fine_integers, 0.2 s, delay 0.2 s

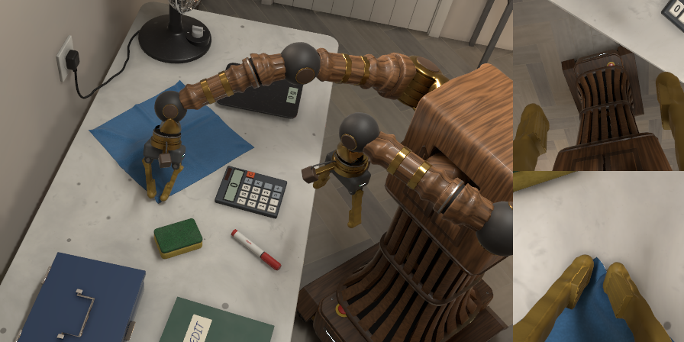R 670 -373 758, 35 34 -87, 69 -72 0, 13. L 425 -62 920, 0 0 -100, 0 -100 0, 100. Camera 1096 444 1965, -42 -48 -77, -82 56 10
67049,-37339,75833,-26645,-10646,-6951,1251,42523,-6164,91969,-31390,1,3,10000

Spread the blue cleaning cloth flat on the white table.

67033,-37344,75409,-26619,-10665,-6927,0,42573,-6181,91940,-31392,1,-6,10000
